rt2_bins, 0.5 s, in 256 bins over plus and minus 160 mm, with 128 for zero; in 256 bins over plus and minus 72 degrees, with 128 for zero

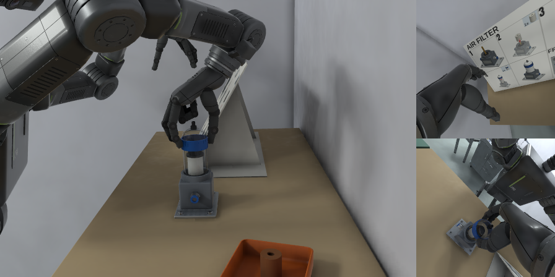R 458 -172 140, 1 0 -100, -100 6 -1, 44, tips 14 17 124, 24 76 125, 6 76 125, -10 41 57, -22 41 52. L 504 321 238, 0 0 -100, -100 0 0, 96, tips 15 12 123, 21 -106 124, 4 -106 125, -13 -107 122, -28 -104 102. Base. Camera 309 -964 357, 21 94 -26, 97 -23 -4

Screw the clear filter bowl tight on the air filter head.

0 128 128 128 127 128 30 179 129 132 126 128 125 128 128 125 127 128 129 127 128 128 128 128 128 128 128 128 128 0 128 128 128 128 128 128 128 128 128 128 128 128 128 128 128 128 128 128
